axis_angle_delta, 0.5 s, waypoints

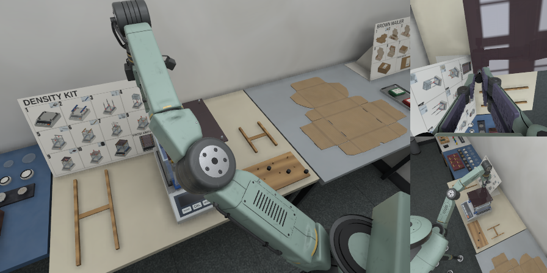R 831 -101 1107, 0 0 -100, -76 65 0, 12. Base. Camera 425 235 1542, 34 -55 -76, -84 -54 1

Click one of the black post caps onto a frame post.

position: -0.3 -0.2 -0.7; gripper: 0.0
base: 0.0 0.0 0.0
